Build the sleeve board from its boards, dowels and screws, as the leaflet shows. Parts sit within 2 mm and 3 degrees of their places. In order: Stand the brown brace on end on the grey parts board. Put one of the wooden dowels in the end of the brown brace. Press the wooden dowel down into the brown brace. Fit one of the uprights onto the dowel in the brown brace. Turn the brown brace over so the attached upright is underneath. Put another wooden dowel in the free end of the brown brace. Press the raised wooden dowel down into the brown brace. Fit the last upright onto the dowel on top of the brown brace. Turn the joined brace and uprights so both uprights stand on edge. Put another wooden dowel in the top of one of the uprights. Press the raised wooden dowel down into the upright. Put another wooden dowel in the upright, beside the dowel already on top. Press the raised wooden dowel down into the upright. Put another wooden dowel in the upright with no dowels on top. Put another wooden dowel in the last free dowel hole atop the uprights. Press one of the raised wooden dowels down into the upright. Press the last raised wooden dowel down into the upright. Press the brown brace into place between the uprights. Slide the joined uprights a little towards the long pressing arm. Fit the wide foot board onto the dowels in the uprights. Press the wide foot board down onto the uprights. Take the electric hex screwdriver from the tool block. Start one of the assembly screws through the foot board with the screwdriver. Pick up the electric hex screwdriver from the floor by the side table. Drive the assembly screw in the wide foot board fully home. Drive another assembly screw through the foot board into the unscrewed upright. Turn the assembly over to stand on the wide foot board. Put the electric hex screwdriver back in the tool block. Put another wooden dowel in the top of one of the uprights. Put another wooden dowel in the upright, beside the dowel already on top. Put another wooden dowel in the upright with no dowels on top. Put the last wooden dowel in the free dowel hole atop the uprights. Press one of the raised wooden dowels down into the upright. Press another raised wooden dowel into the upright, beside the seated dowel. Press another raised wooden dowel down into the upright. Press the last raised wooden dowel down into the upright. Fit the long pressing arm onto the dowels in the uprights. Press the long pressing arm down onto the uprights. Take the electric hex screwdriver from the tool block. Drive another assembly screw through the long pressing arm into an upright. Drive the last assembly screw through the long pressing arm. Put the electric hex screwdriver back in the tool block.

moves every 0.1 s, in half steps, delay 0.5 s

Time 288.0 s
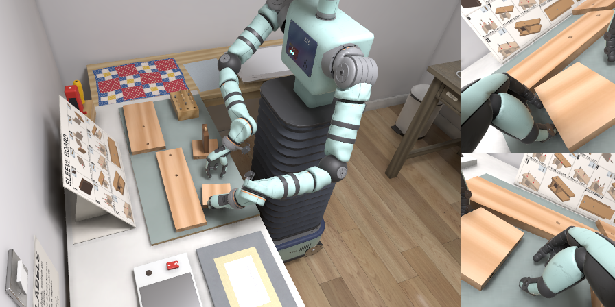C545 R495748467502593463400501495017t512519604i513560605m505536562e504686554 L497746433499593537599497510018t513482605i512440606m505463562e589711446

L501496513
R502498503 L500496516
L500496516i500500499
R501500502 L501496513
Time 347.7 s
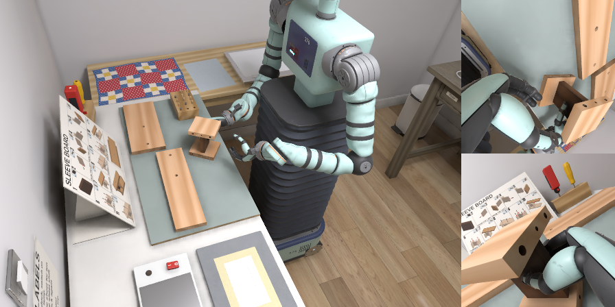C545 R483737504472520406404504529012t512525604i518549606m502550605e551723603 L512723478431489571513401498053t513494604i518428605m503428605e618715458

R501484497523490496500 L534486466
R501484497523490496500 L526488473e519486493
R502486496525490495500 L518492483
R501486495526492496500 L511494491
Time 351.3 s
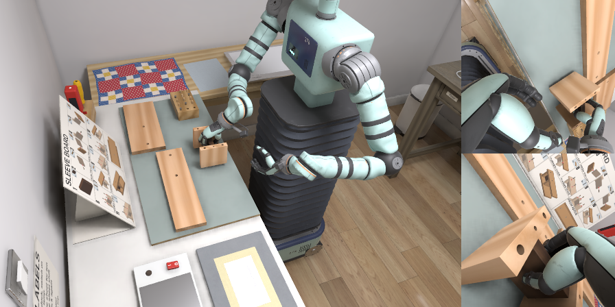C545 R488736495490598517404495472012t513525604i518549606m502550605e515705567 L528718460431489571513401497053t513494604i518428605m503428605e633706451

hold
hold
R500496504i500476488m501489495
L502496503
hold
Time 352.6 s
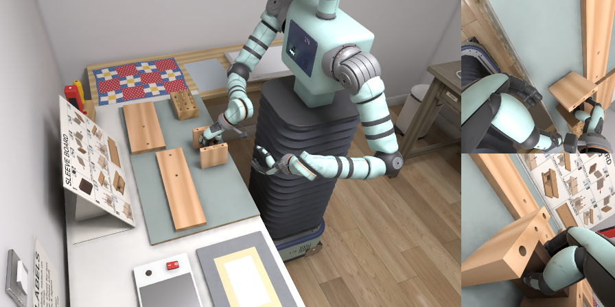C545 R488737495489598517404495472012t512525604i516549606m505550605e514704567 L528718460431489571513401497053t513494604i518428605m503428605e633706451

R503500501t505532484
R503502501
R501504502
R499504503
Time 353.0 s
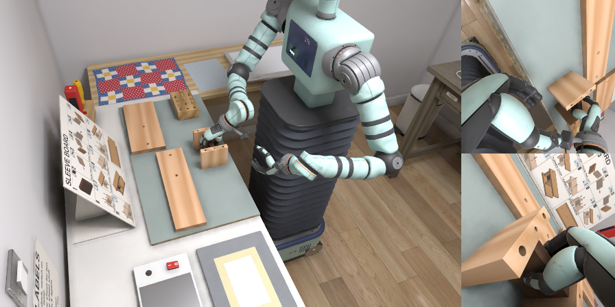C545 R488739495489598517404494472012t512525604i516549606m505550605e514704567 L528717460431489571513401497053t513494604i518428605m503428605e633706451

R499506503500502500500
hold
R499506503500500500500
hold
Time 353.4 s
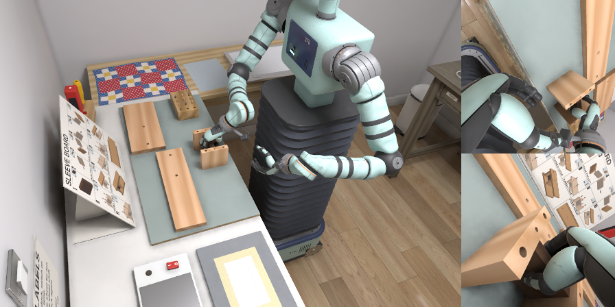C545 R488739495488598516404493472012t511525604i516549606m505550605e514704567 L528717460431489571513401497053t513494604i518428605m503428605e633706451

Rt507532484
hold
hold
hold
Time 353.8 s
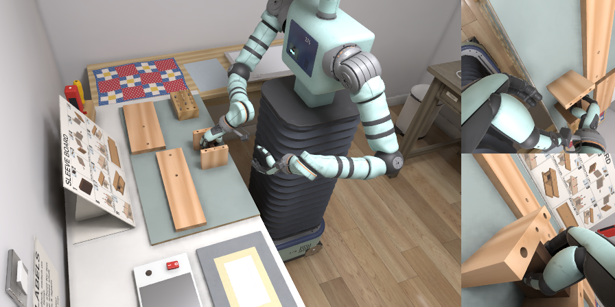C545 R488739495488598516404493473012t511525604i516549606m505550605e514704567 L529717460431489571513401497053t513494604i518428605m503428605e633706451

hold
hold
hold
hold
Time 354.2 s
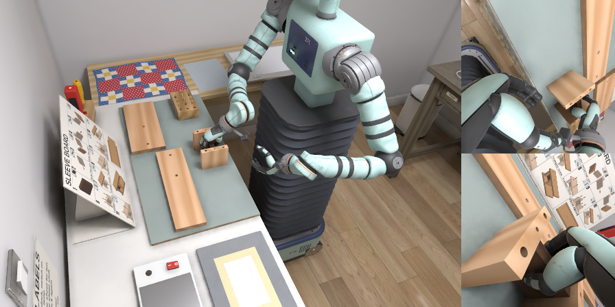C545 R488739495488598516404493473012t511525604i516549606m505550605e514704567 L529717460431489571513401497053t513494604i518428605m503428605e633706451

hold
Lt507496501i500495500m500498500
Rt508533484m499489495 Lt529482498i502482496m500488501
Lt544461487i503467489m500468498
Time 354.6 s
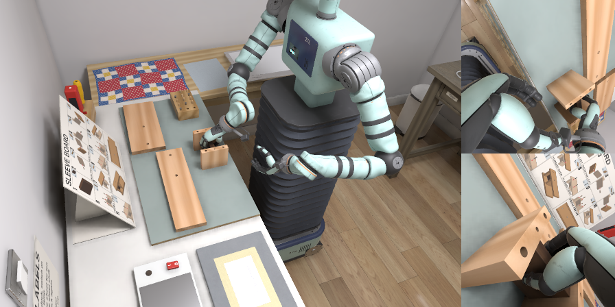C545 R488739495488598516404493473012t511525604i516549606m505550605e514704567 L529717460431489571513401497053t513494604i518428605m503428605e633706451

Lt540443471i504461480m500452486
Lt512437461i503469481m500461484
Lt493452467m500474483
Lt490475482i501493493m500490491
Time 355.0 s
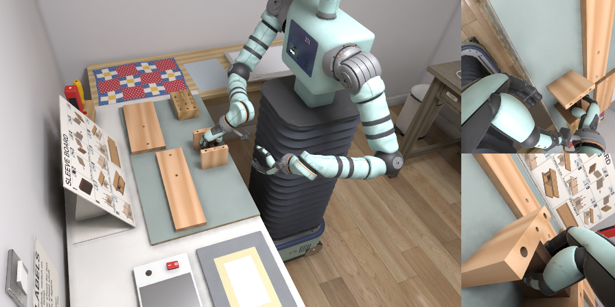C545 R488739495488598516404493473012t512525604i516549606m504550605e514704567 L529717460431489571513401497054t529485605i518418604m503422606e633706451

Lt493492495i499503503m500498498
Lt496506505i494523518m500521513
Lt490519510i492550523m500565512
Lt482531509i494567516m502584482
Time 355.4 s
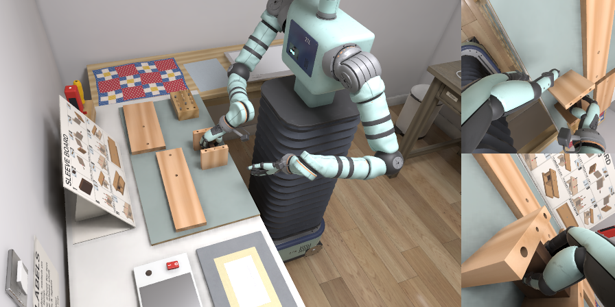C545 R488739495488598516404493472012t512525604i516549606m504550605e514704567 L529717460431489571513401497032t558425570i522382584m503378592e633706451

Lt472538499i498557505m502566465
Lt476531494m502530464
hold
Lt494507498i500505499
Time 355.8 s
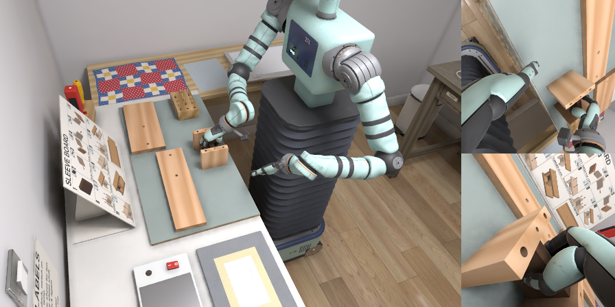C545 R488739495488598516404493472012t512525604i516549606m504550605e514704567 L529717460431489571513401497010t548422570i517402600m503398602e633706451

Lt498502499m500500496
Rt507526489i501482492m500491496 Lt499501499
R499500503t502509498i500494498m500497499 L498498501498502501500i500501500
R499496503t500499500i501500500m500501500 L497496499495504503500t498501499
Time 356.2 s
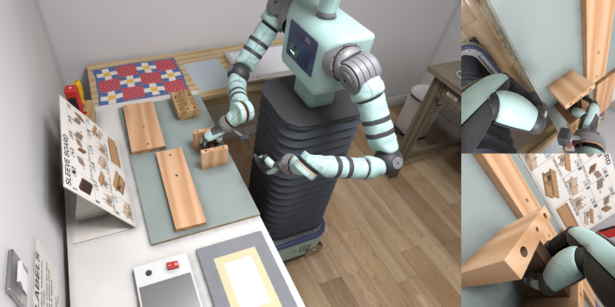C545 R488739495488598516404493472012t512525604i516549606m504550605e514704567 L529717460431489571513401497000t520461569i514457605m505464566e633706451

R500494504t500499500i502501500 L495494499490506506500
R500496504t501499500i501502500m500502500 L495494499486510508500
Rt500499500i500502500m500502500 L495494499480514509500
R501496502t500496500i500507500m500506500 L492492498475516512500
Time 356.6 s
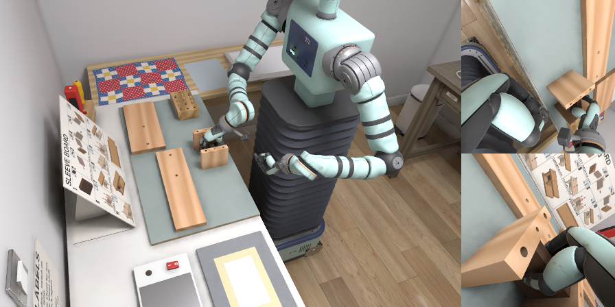C545 R488739495488598516404493472013t511525604i513549606m504550605e514704567 L528717460431489572513401498000t519462568i514459605m505463563e633706450

R501490502t501490500i501512500m500511500 L489490497473516513500
R501482502500498500500t501492500 L488490495473516513500e479504492
R502468499500496500500t501496500i502507499 L490490494474518515500
R501452497499496498500e494492494 L490490494474518515500
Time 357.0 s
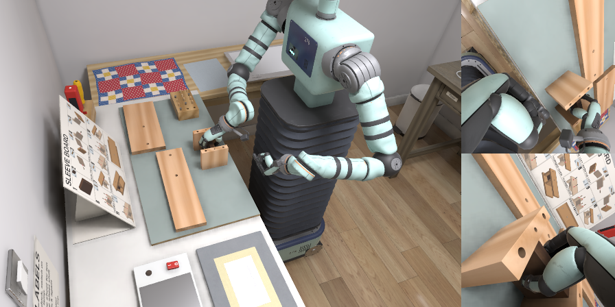C545 R488739495488598516404493473018t512522604i516551606m504552605e514704567 L527717459438494578519402507000t517463568i515460604m505463563e631705448

R501438497499494498500t500501500e486486492 L490490494473518513500
R501430502499492498500e479482496 L488490495473516513500
R498428520498488497500 L489492497473516513500
R492436542498482497500 L489490497473518513500
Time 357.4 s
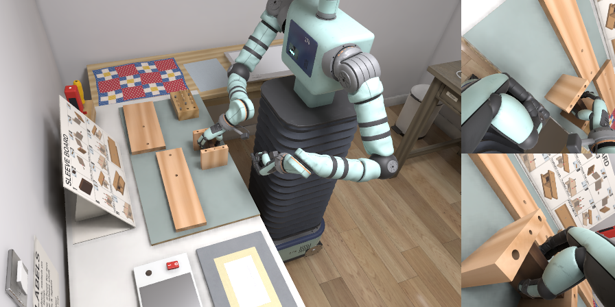C545 R488735495488598516404493471036t512514604i517563606m504563606e514704567 L524715458449504586532408523000t517463568i515460604m505463563e627706446

R484460563498480497500e473506560 L489488497474518515500
R478482578497480495500e456496586 L489488497474518515500
R477490583497480495500 L490490499473516513500
R478494585497478495500 L489490497473516513500
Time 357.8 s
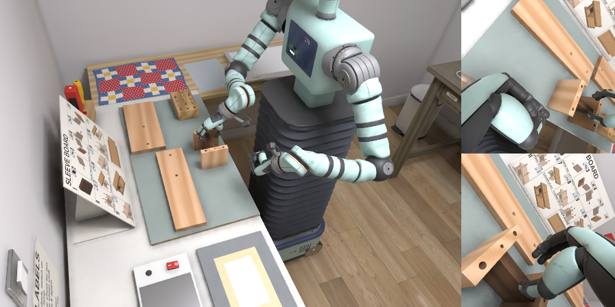C545 R487721496489598514407495465036t512515604i518564605m504563606e511701567 L522713457459518590545418536000t517463568i515460604m505463563e623706443

R480496581499478494500e475486603 L489490497474518515500
R481494578499478494500 L492490498474518515500
R478494578497478495500 L492490498473516513500e482506501
R477500579497478495500 L490492499473516513500
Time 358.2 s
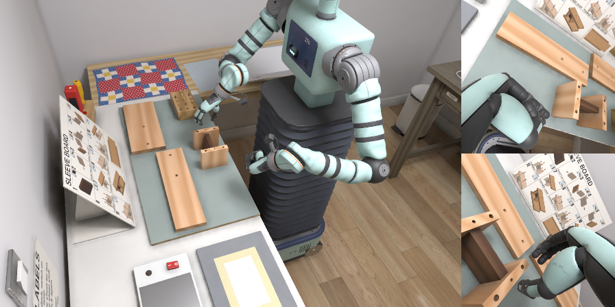C545 R482715513491599509414496449036t512515604i518564605m504563606e503702584 L519711456470534589560434545000t517463568i515460604m505463563e619705441

R477508579498478492500 L489494502473518513500
R477516579496478493500 L488494503473518513500
R478524578497476495500 L488496503476516514500
R480528577497476495500 L488498503474518515500
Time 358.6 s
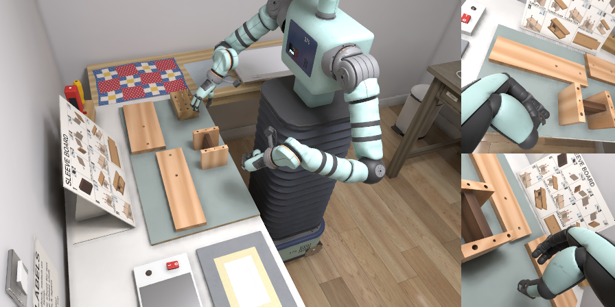C545 R477714529493600505425498434036t512515604i518564605m504563606e499698607 L517710455478549584573451548000t517463568i515460604m505463563e615706441

R478530573496476493500 L489498502473518513500
R478530569497478495500e535480560 L490498503473516513500
R481522558496482498500 L489498504474516515500
R485516546496484498500 L488498503474518515500e484512512
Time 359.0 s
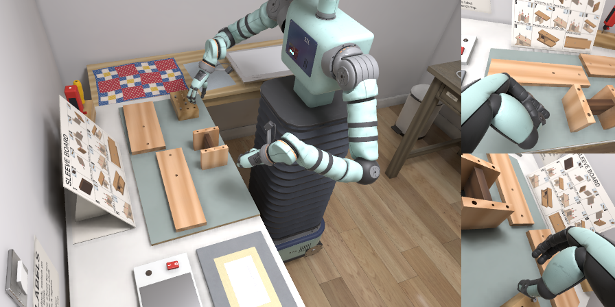C545 R472718544496600503436500423036t512515604i518564605m504563606e503693630 L514710455482562577582467546000t517463568i515460604m505463563e612707441

R492510530498488497500 L488498503473518513500
R497506518 L489498502473516513500
R498502508500498500500 L490498503474518515500
L490498503474518515500
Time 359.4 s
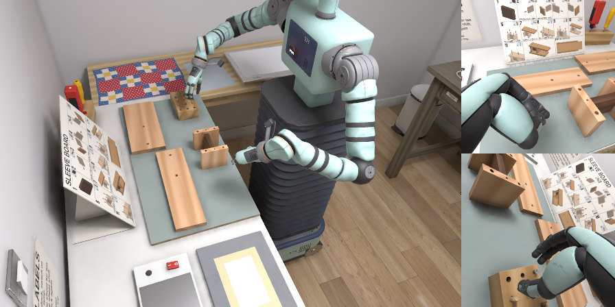C545 R466725560500600499451499413036t512515604i518564605m504563606e511688644 L511710456484576563592488538000t517463568i515460604m505463563e609708442

L490498503473518513500
L490498503473518513500
L490498503474516515500
L490500503476516514500e494508513
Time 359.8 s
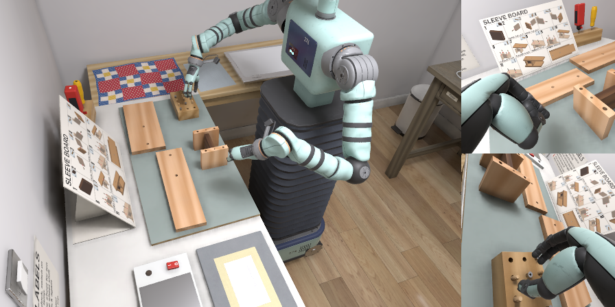C545 R465727563502600498455499411036t512515604i518564605m504563606e512686647 L509711456484585550596503527000t517463568i515460604m505463563e606710443

L490500503475516512500
L489498502475516512500
L492498502479514512500
L494500501484512509500
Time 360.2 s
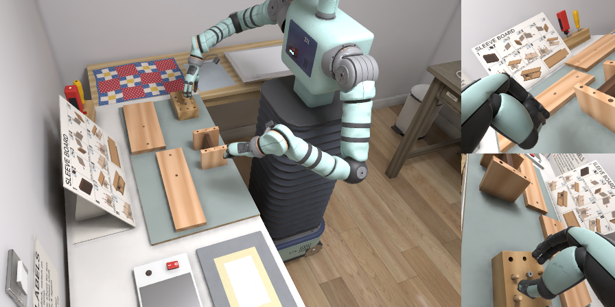C545 R465727563502600498455499411036t512515604i518564605m504563606e512686647 L506711457480592534598517512000t517463568i515460604m505463563e605711444

L498498501490508506500
L500498500493504504500
hold
hold
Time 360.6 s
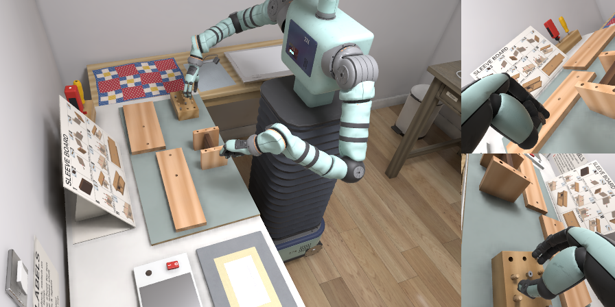C545 R465727563502600498455499411036t512515604i518564605m504563606e512686647 L504712457474595519596527496000t517463568i515460604m505463563e604712446

hold
hold
hold
R503498498
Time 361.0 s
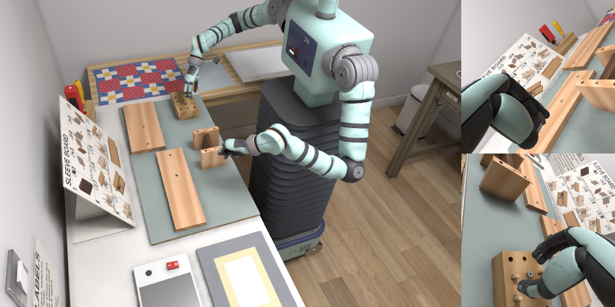C545 R465727563502600498455499411036t512515604i518564605m504563606e512686647 L503712457472595515595530490000t517463568i515460604m505463563e604712446

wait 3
Ri500501501
Rt500494501i501507502m500504500
Rt500485501i501516501m500513501
Rt500478500i502519500m501521501
Rt500480498i502518497m502522499
hold
hold
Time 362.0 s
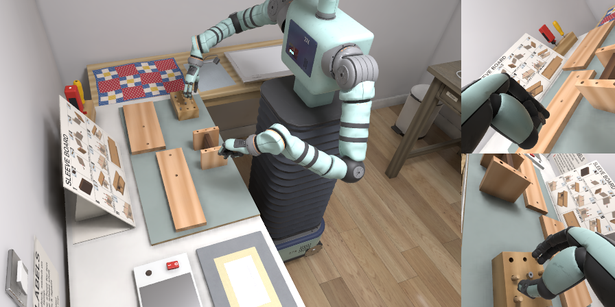C545 R465727563502600498455499411036t512515604i518564606m504563606e512686646 L503712457472595515595530490000t517463568i515460604m505463563e604712446

hold
Rm500501500
hold
hold
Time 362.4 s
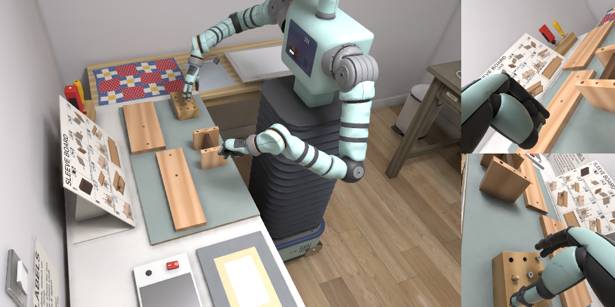C545 R465727563502600498455499411081t512492604i520586605m505587606e512686646 L503712457472595515595530490000t517463568i515460604m505463563e604712446

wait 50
R502500499t500505501i500501500m500498500
R502502499t500511501i500495500m500492500
R503506501t500515501i500490500m500488500
R503510501t500513500m500488500
R501512502t500511500i500491499m500488500
R501514502t500512500i500490500m500488500
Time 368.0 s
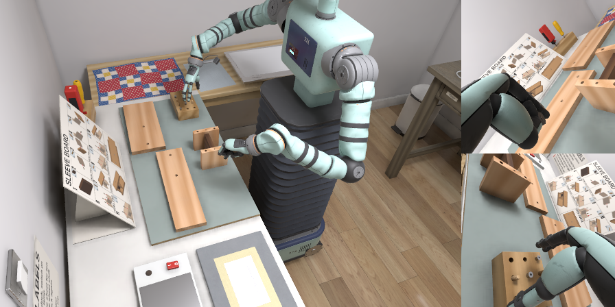C545 R465728563502600498455499411081t512491604i520585606m506589605e512686646 L503712457472595515595530490000t517463568i515460604m505463563e604712446

R503514501t500514500i500489500m500488500
R503514501t500513500i500488500m500488500
R503516501t500510500i500488500m500488500
R503516501t500499500i500496500m500497500
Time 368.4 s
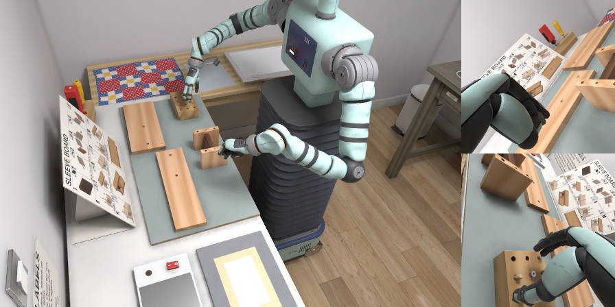C545 R465730563502600498455499411056t512507605i520575606m505576605e513688646 L503712457472595515595530490000t517463568i515460604m505463563e604712446

R501514502t501509498i500495499m500496499
R503510501t500501500i500497500m500498500
R503506501t500503500i500496500m500495500
R501504502i500497500
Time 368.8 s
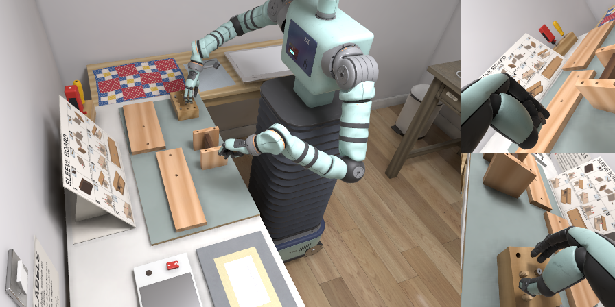C545 R465734563502600498455499411028t512521605i520561606m505561605e514690645 L503712457472595515595530490000t517463568i515460604m505463563e604712446

Rt501512496i499494498m500495498
Rt500501500i500499500m500499500
hold
hold
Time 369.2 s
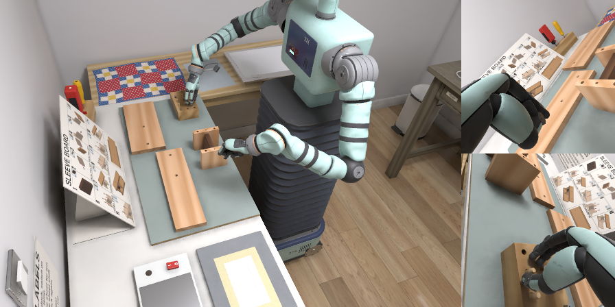C545 R465737563502600498455499411020t513524604i520556605m505557605e515691645 L503712457472595515595530490000t517463568i515460604m505463563e604712446

L503496498
Rt500504500i500495500m500496500
L503498501
Ri500495500m500495500
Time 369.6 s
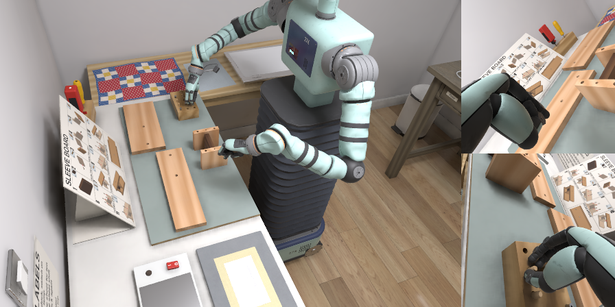C545 R465738563502600498455499411015t513527604i520554605m505554605e515691645 L503712457472595515595530490000t517463568i515460604m505463563e604712446

Rt500504500i500494500m500495500
Rt500504500i500495500m500495500
Ri500494500m500495500
Ri500495499m500495500
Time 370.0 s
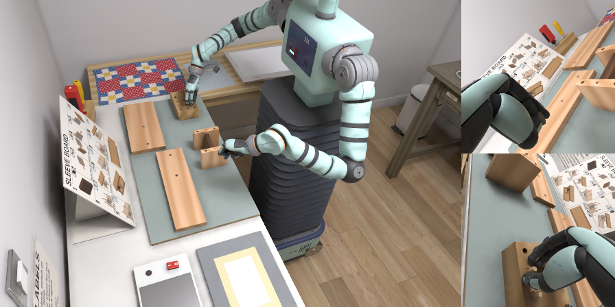C545 R465738563502600498455499411011t513528604i520551606m505552605e515691645 L503712457472595515595530490000t517463568i515460604m505463563e604712446

Rt500503499i500498499m500499499
Rt501507497i499498498m500498498
Ri499500499
Rt501508497i499497499m499496498
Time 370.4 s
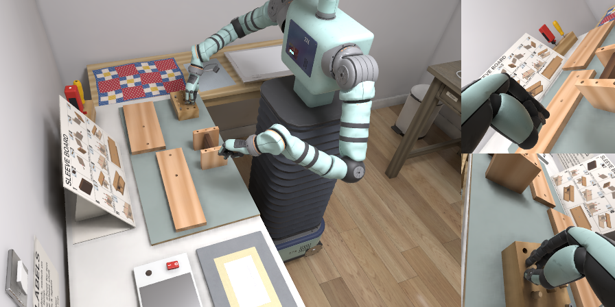C545 R465738563502600498455499411002t513531605i520545606m506547605e515691645 L503712457472595515595530490000t517463568i515460604m505463563e604712446

Rt500506498
Rt500503500i500497500
hold
Rt500504499m500497499
